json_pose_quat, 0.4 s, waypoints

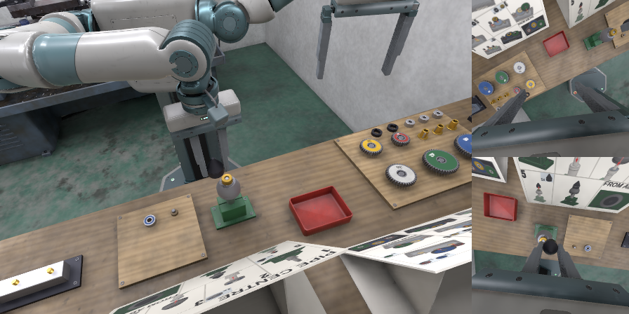R 531 212 205, 0 0 -100, 33 -94 0, 37. L 377 517 326, 0 0 -100, 0 -100 0, 128. Base. Camera 917 305 644, -68 -8 -73, -2 100 -8
{"right": {"position": [0.531, 0.212, 0.205], "rotation": [0.001, -0.985, -0.170, -0.002], "gripper": 0.037}, "left": {"position": [0.377, 0.517, 0.326], "rotation": [0.002, 1.000, 0.000, -0.001], "gripper": 0.128}, "base": [0.000, 0.000, 0.000]}

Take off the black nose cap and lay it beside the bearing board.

{"right": {"position": [0.573, 0.110, 0.115], "rotation": [0.001, -0.986, -0.170, -0.001], "gripper": 0.000}, "left": {"position": [0.378, 0.516, 0.326], "rotation": [0.001, 1.000, 0.000, -0.001]}}
